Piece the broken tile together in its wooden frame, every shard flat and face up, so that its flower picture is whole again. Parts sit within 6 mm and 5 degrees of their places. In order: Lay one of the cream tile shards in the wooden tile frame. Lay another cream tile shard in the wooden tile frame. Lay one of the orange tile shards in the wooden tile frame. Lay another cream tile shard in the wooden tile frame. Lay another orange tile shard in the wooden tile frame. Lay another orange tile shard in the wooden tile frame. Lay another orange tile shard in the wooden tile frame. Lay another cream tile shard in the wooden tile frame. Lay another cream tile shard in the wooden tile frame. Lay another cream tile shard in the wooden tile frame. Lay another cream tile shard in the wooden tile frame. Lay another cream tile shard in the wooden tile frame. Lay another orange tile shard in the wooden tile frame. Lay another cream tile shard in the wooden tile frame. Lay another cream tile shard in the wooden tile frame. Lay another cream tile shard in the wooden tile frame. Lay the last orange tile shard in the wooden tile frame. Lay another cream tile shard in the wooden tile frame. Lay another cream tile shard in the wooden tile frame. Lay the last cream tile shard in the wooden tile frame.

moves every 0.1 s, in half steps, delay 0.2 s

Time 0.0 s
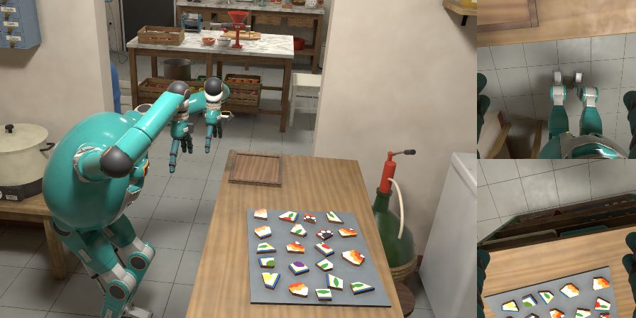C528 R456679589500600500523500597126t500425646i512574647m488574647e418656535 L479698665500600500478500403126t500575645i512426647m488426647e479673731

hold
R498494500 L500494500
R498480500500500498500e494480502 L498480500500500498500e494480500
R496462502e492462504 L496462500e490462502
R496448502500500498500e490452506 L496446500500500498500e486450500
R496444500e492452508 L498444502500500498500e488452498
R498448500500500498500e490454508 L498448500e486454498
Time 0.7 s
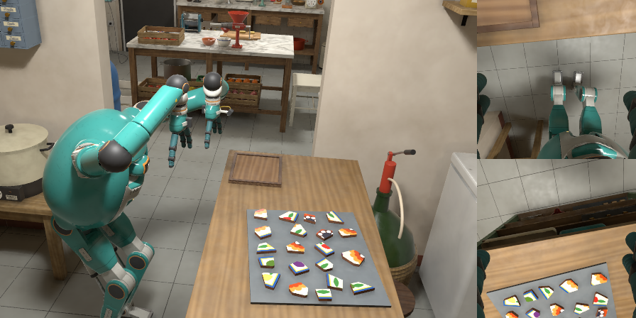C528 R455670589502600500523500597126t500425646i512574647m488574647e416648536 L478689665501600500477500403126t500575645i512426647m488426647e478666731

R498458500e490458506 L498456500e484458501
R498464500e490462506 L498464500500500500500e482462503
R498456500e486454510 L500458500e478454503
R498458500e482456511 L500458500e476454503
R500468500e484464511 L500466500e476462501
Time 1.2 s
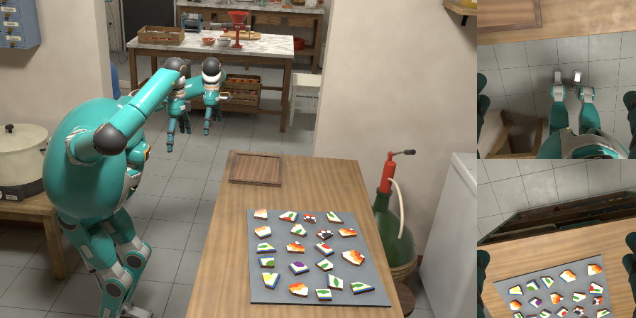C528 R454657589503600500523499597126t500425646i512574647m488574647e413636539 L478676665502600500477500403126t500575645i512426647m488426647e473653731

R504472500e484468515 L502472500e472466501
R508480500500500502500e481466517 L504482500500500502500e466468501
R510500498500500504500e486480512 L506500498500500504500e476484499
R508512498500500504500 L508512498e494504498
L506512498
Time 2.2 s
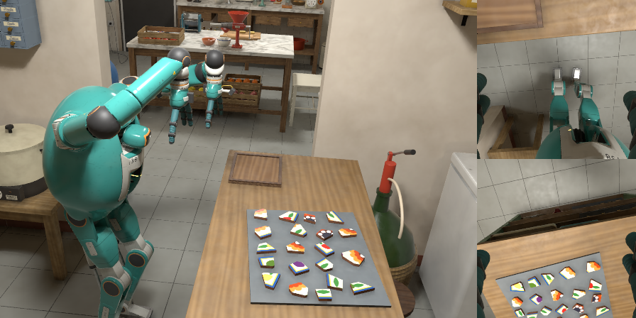C528 R456652589500600500523500597126t500425646i512574647m488574647e409628542 L479671665500600500477500403126t500575645i512426647m488426647e466645730

B498496511
B497494516
B496492521
R498498500 B495490526
B494488531
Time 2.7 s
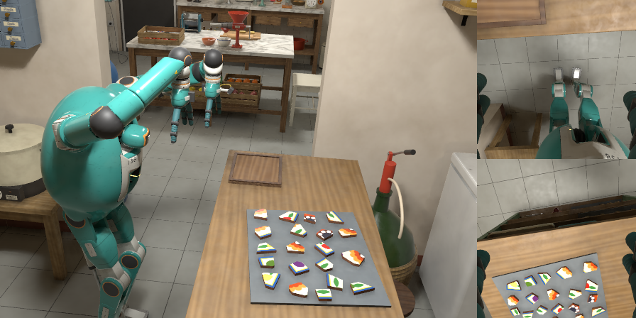C528 R457652591500600500518500598126t500425646i512574647m488574647e413628542 L477671668500600500482500402126t500575645i512426647m488426647e460645733

B493486536
B492485541
B491483545
B490481549
B489479554
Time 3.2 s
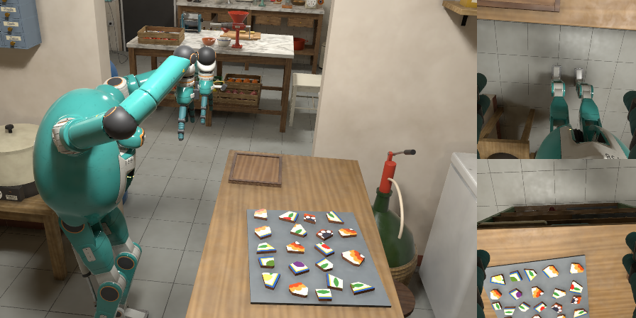C528 R460652597500600500504500600126t500425646i512574647m488574647e423628543 L469671676500600500496500400126t500575645i512426647m488426647e443645738

B489477558
B489476561
B488475565
B487473569
B487472572
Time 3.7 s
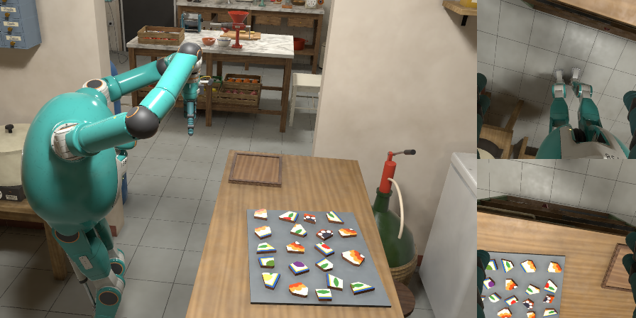C528 R463652606500600500484500599126t500425646i512574647m488574647e436628545 L456671685500600500516500401126t500575645i512426647m488426647e421645741

B486471574
B486470576
B486469579
B486468581
B485468582
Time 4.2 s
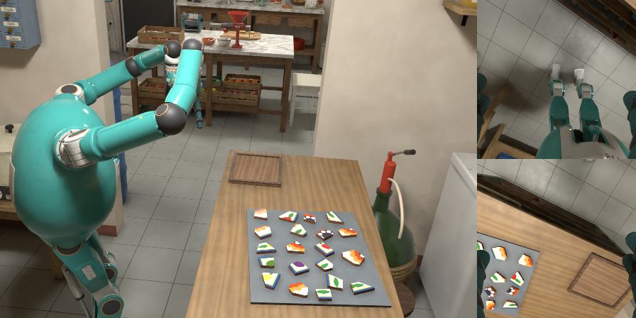C528 R464652620500600500457500590126t500425646i512574647m488574647e454628553 L434671694500600500543500410126t500575645i512426647m488426647e387645737

B485467584
B485467584
B484467585
B484467585
B485467585
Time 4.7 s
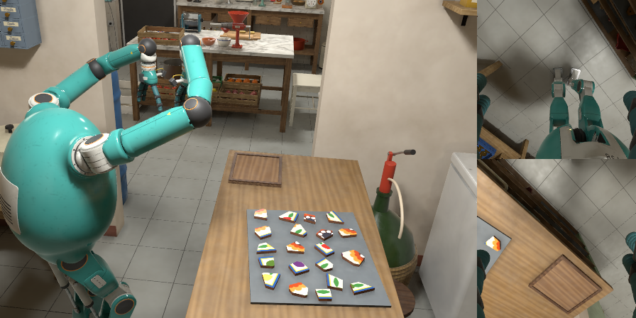C528 R460652635500600500431500572126t500425646i512574647m488574647e472628568 L409671696500600500569500428126t500575645i512426647m488426647e350645722

B485466585
B485467585
B485467584
B485468583
B485468581
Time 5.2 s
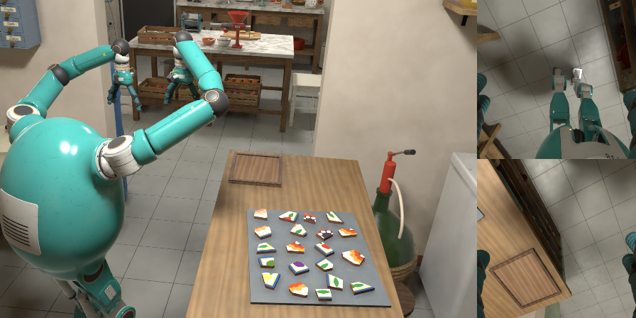C528 R450652649500600500410500543126t500425646i512574647m488574647e486628593 L381671688500600500590500457126t500575645i512426647m488426647e314645689

B486469579
B486470576
B486472573
B487472571
B488473569
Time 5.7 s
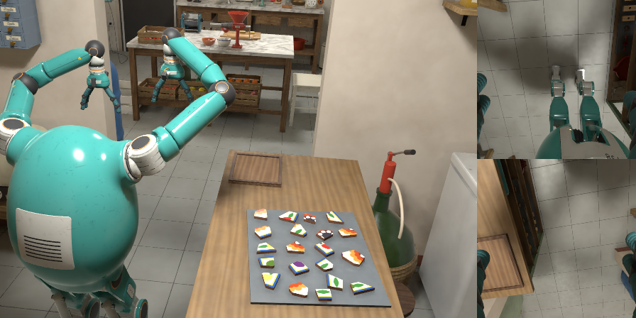C528 R439652658500600500401500514126t500425646i512574647m488574647e489628615 L362671675500600500599500486126t500575645i512426647m488426647e297645656

B488475565
B488477561
B489478557
B490479553
B491481549
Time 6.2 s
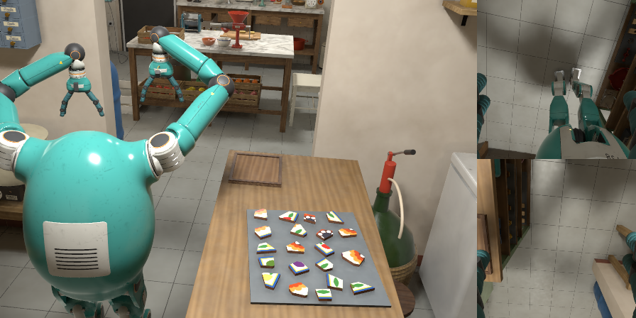C528 R428652662500600500401500490126t500425646i512574647m488574647e487628633 L348671660500600500599500510126t500575645i512426647m488426647e291645626

B491483545
B492485540
B493486535
B494488530
B495490525
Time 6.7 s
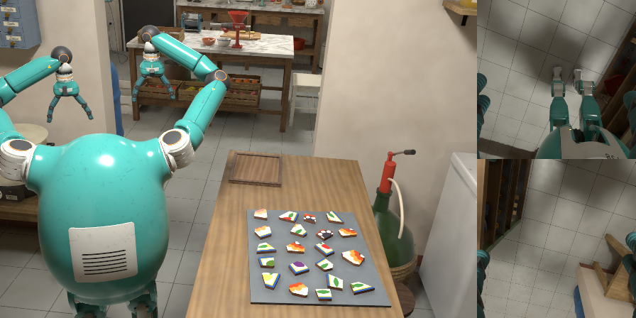C528 R420652664500600500404500474126t500425646i512574647m488574647e483628644 L342671648500600500596500526126t500575645i512426647m488426647e291645605

B496493521
B497495515
B498496510
hold
hold
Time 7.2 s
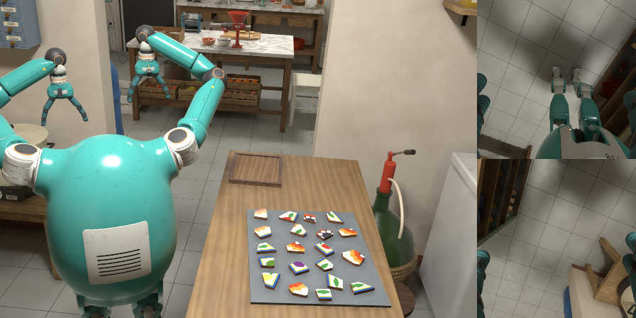C528 R416652664500600500406500467126t500425646i512574647m488574647e481628649 L340671643500600500594500533126t500575645i512426647m488426647e292645597

hold
hold
hold
hold
hold
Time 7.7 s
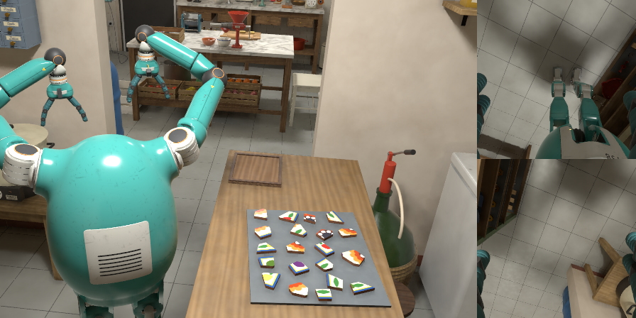C528 R416652664500600500406500467126t500425646i512574647m488574647e481628649 L340671643500600500594500533126t500575645i512426647m488426647e292645596

E489501
E465502
E431505
E399507
E375509
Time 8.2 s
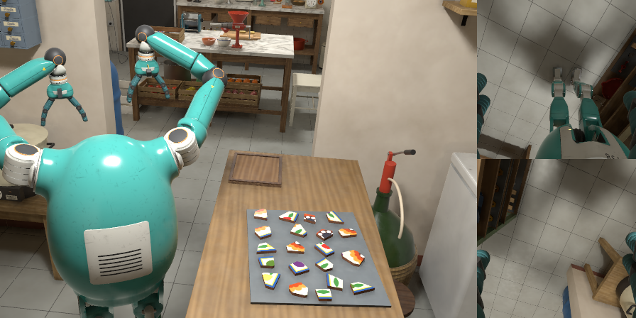C528 R416652664500600500406500467126t500425646i512574647m488574647e481628649 L340671643500600500594500533126t500575645i512426647m488426647e292645596

E363509
E366509
E383508
E413506
E449503
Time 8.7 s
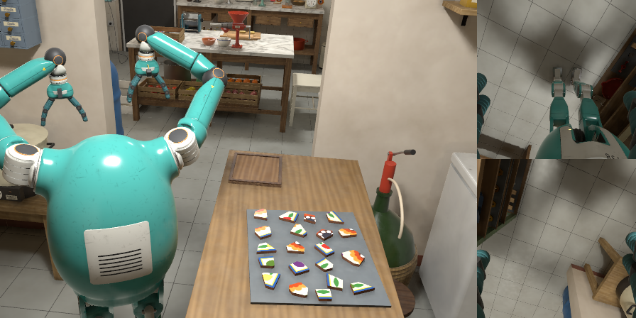C528 R416652664500600500406500467126t500425646i512574647m488574647e481628649 L340671643500600500594500533126t500575645i512426647m488426647e292645596

hold
hold
hold
hold
hold
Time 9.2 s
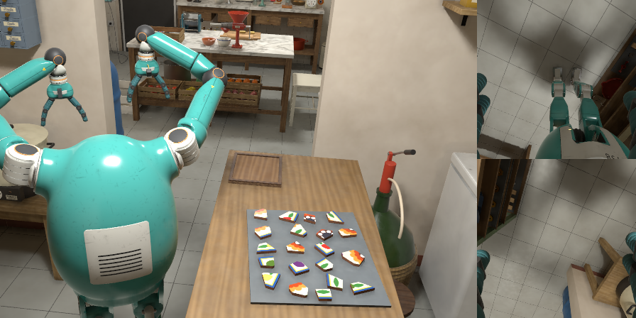C528 R416652664500600500406500467126t500425646i512574647m488574647e481628649 L340671643500600500594500533126t500575645i512426647m488426647e292645596

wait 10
R494508492495498503500e502498499
R482522482483496506500e502508504
R459552462462492517500e499534516
R437582440441490529500
R429592426423496538500
R432588418414506543500
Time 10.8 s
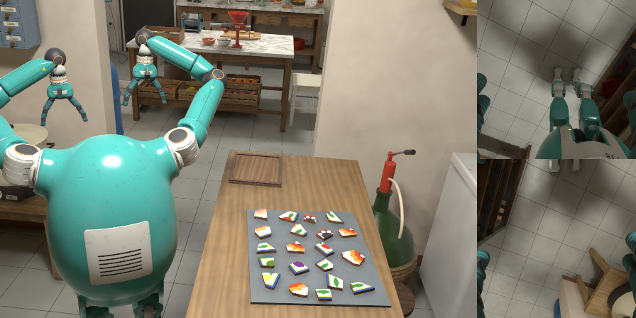C528 R412658659494599485407489464126t500425646i512574647m488574647e481631651 L340671643500600500594500533126t500575645i512426647m488426647e292645596

R445568420411516542500
R463546431413524537500e550614497
R488526448415530531500e565602479
R509514464419532527500e576600464
R530502483434530520500e573608453
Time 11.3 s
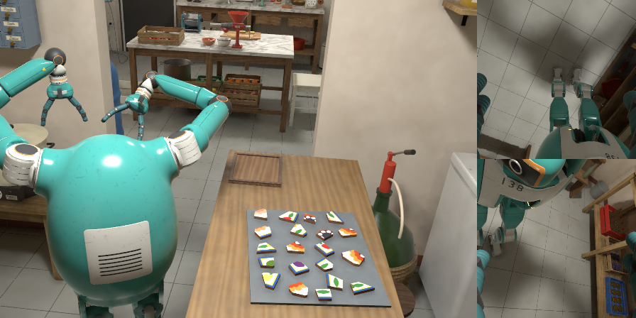C528 R394677635456547423421439508126t500425646i512574647m488574647e491666654 L340671643500600500594500533126t500575645i512426647m488426647e292645596

R543500496446526513500e564622444
R552496501452524511500e558624429
R567498505455524509500e559612412
R581498506459524507500e563596397
R590502506462526504500e561584385
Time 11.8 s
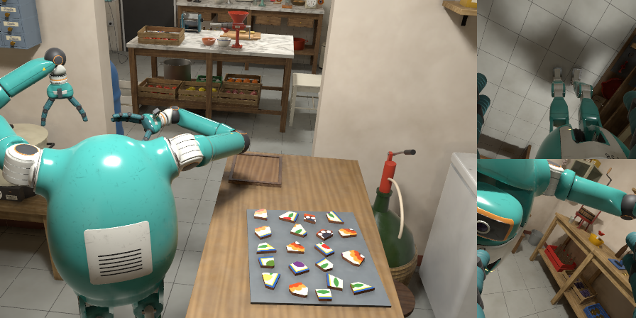C528 R404676633432495427440447560126t500425646i512574647m488574647e510696637 L340671643500600500594500533126t500575645i512426647m488426647e292645596

R601508501463526498500e563564370
R611510494468528494500e560548356
R619512483472528489500e549542346
R624514472473528482500e536532339
R627516459474530475500e520522338
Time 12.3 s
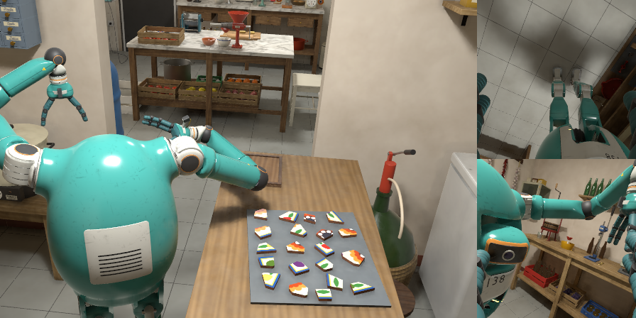C528 R428676634417476450457470585126t500425646i512574647m488574647e524710609 L340671643500600500594500533126t500575645i512426647m488426647e292645596

R626518444475532463500e502520338
R623524432472534453500e496500343
R620524422471536445500e498470347
R615524416468538440500e502430352
R610526416464542437500e497404354
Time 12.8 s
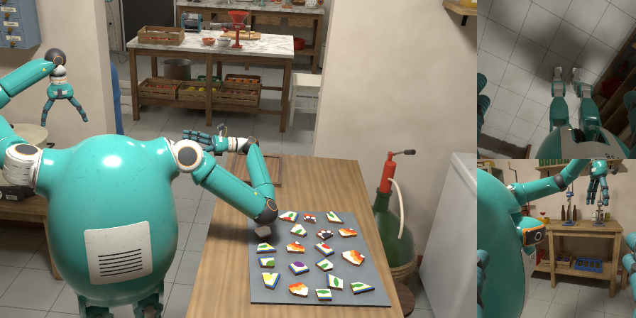C528 R465682620401500487487505599126t500425646i512574647m488574647e529712556 L340670643500600500594500533126t500575645i512426647m488426647e292644596

R607518418466544436500e483398368
R607514420466546436500e472426398
R610510425470550439500e463442418
R613506430475552445500e457444423
R617500439481556449500e455446433
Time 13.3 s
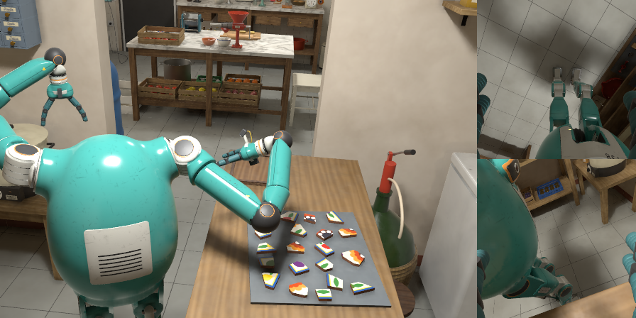C528 R496688599420557519541528587126t500425646i512574647m488574647e523690522 L340671643500600500594500533126t500575645i512426647m488426647e292645596

R623488459495558453500e462464450
R632480477507558456500e471482468
R646480483513554454500e479492481
R655484479511548450500e489498492
R649492473505536451500e508520512
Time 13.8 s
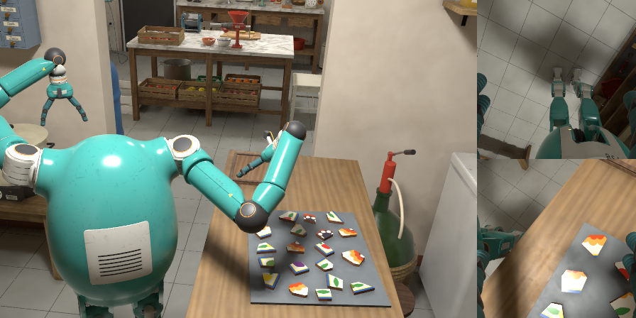C528 R531686588471584546587503549126t500425646i512574647m488574647e514680510 L340671643500600500594500533126t500575645i512426647m488426647e292645596

R633496472499526458500e516522519
R589500480495516471500e511508513
R547504488494508483500e504500503
R518504496
R506504499
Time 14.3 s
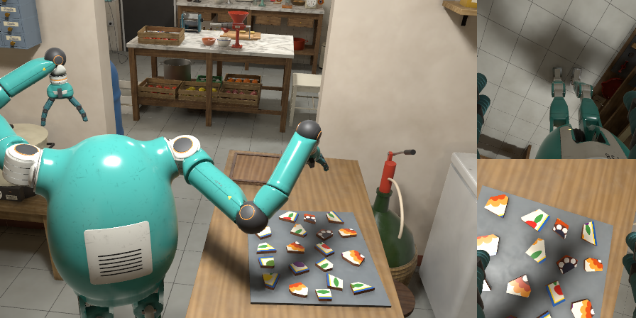C528 R564683582514586550592470526126t500425646i512574647m488574647e516682512 L340671643500600500594500533126t500575645i512426647m488426647e292645597

hold
hold
hold
hold
R498506496500496500500
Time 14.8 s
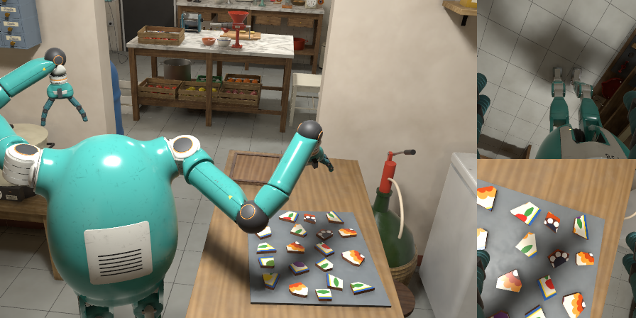C528 R565684581516586549591469526126t500425646i512574647m488574647e516682512 L340671643500600500594500533126t500575645i512426647m488426647e292645596

R497514490498488501500t500504500i500497500m500497500
R496532473492472502500t500506502i500496501m500496501
R494552456485454501500t500503500i500497500m500497500
R492572439479436502500t500509500i500491500m500491500
R491584428475424499500t500509499i500489499m500489499
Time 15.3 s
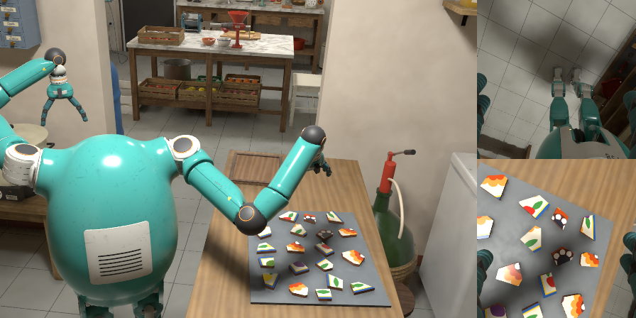C528 R564691576505589546584471546124t500429647i512571647m488571647e515684512 L340671643500600500594500533126t500575645i512426647m488426647e292645596

R490588427475418495500t500509499i500490499m500490499
R487588428475416490500t500507499i500490499m500490499
R486588427478416487500t500506500i500488500m500488500
R485588425479418484500t500506500i500488500m500488500
R483588426481418480500t500506500i500487498m500487498
